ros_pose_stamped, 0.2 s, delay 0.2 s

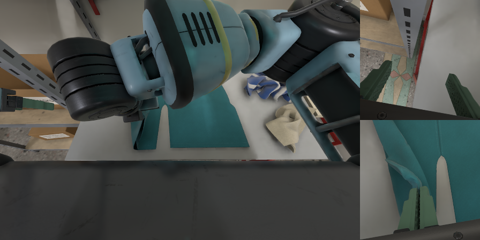R 403 109 898, 45 7 -89, 17 -98 1, 3. L 393 410 911, 42 0 -91, 0 -100 -1, 80. Base. Head 0 63. Camera 208 -2 1190, 46 0 -89, 0 -100 0
right_pose: {position: {x: 0.4028, y: 0.1094, z: 0.8981}, orientation: {x: -0.968, y: -0.085, z: -0.235, w: 0.017}}
right_gripper: {position: 0.0029}
left_pose: {position: {x: 0.3931, y: 0.4103, z: 0.9112}, orientation: {x: -0.976, y: 0.001, z: -0.218, w: 0.003}}
left_gripper: {position: 0.0801}
base: {forward: 0.0000, left: 0.0000, turn_left: 0.000}
head: {pan: 0.001, tilt: 1.098}

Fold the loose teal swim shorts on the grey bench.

right_pose: {position: {x: 0.4026, y: 0.1113, z: 0.8980}, orientation: {x: -0.968, y: -0.085, z: -0.235, w: 0.016}}
right_gripper: {position: 0.0000}
left_pose: {position: {x: 0.3929, y: 0.4119, z: 0.9108}, orientation: {x: -0.976, y: 0.001, z: -0.218, w: 0.001}}
base: {forward: 0.0021, left: -0.0102, turn_left: -0.002}
